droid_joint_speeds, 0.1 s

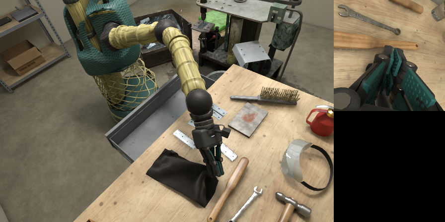R joints 118 34 -86 50 -116 43 -32, 556 -1198 993, 13 -72 -68, -82 -46 33, 2. Torso joints 408. Camera 470 -1481 1673, -7 63 -77, 99 -4 -13

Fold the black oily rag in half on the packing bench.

[-0.30, 0.03, -0.10, -0.16, -0.13, 0.04, 0.22, 1.00, 0.000]
